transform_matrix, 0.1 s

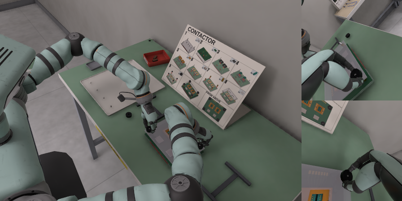R 624 -150 918, 0 0 -100, 86 -51 0, 11, tips 9 22 104, 14 55 105, 5 38 53. L 503 15 917, 0 0 -100, -6 100 1, 11, tips 17 -23 104, 12 -56 105, 5 -38 53. Base. Camera 211 -488 1647, 36 61 -70, 86 -51 0
right matrix: 0.512 0.859 0.002 0.624 0.859 -0.512 0.001 -0.150 0.002 0.001 -1.000 0.918; gripper: 0.011; thumb: 0.009 0.022 0.104; index: 0.014 0.055 0.105; middle: 0.005 0.038 0.053
left matrix: -0.998 -0.063 -0.004 0.503 -0.063 0.998 0.005 0.015 0.004 0.005 -1.000 0.917; gripper: 0.011; thumb: 0.017 -0.023 0.104; index: 0.012 -0.056 0.105; middle: 0.005 -0.038 0.053
base: 0.000 0.000 0.000

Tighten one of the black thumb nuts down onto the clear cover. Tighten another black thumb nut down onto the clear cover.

right matrix: 0.682 0.731 0.002 0.624 0.731 -0.682 0.000 -0.149 0.001 0.001 -1.000 0.918; gripper: 0.000; thumb: 0.017 0.037 0.100; index: 0.015 0.041 0.101; middle: 0.005 0.037 0.053
left matrix: -0.989 0.151 -0.003 0.502 0.151 0.989 -0.001 0.015 0.003 -0.002 -1.000 0.916; gripper: 0.000; thumb: 0.011 -0.035 0.101; index: 0.015 -0.042 0.101; middle: 0.005 -0.037 0.054
